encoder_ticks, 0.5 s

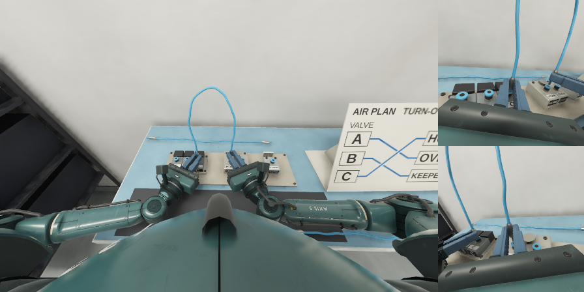R joints 38 42 -90 124 -51 -61 -84, 428 -45 92, 91 41 -6, 41 -91 0, 10. L joints 29 49 -82 122 121 49 101, 431 82 74, 90 -44 -5, -44 -90 -1, 10. Torso joints 420. Base. Head 0 48. Camera 108 0 497, 67 0 -74, 0 -100 0
2486,2529,1019,3459,1463,1354,1093,10,2383,2610,1118,3438,3425,2611,3201,10,420,0,0,2048,2049,2594

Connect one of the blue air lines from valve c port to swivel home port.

2485,2530,1018,3459,1461,1354,1093,0,2387,2616,1120,3452,3440,2611,3188,0,421,0,0,2048,2049,2594
